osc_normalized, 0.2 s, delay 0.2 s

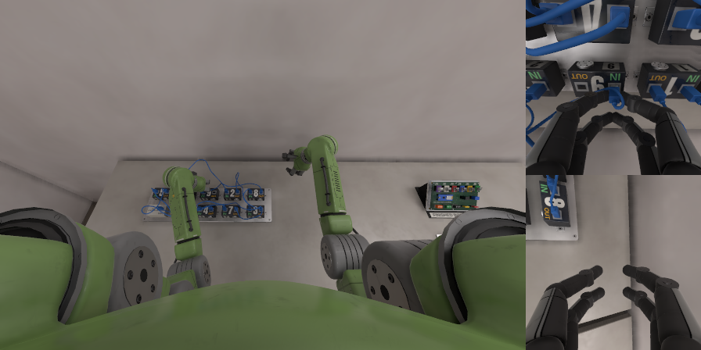R 532 -133 173, 35 22 -91, 93 -3 36, 27, tips 19 -22 146, 18 21 147, -18 22 147, -18 -21 147. L 467 290 77, 33 1 -94, 1 100 1, 8, tips 18 13 144, 18 -11 146, -18 -5 146, -18 4 147. Base. Head 0 60. Camera 98 0 840, 50 0 -87, 0 -100 0

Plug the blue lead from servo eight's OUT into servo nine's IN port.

[0.000, 0.000, 0.000, 0.000, 0.000, 0.000, 0.57, 0.000, 0.000, 0.000, 0.000, 0.000, 0.000, 0.000, 0.000, 0.000, 0.000, 0.000, 0.000, 0.002, 0.000, -0.029, 0.000, 0.000, 0.000, 1.00, 0.000, 0.000, 0.000, 0.000, 0.000, 0.000, 0.000, 0.000, 0.000, 0.000, 0.000, 0.000, 0.000, 0.000, 0.000, 0.000, 0.000]
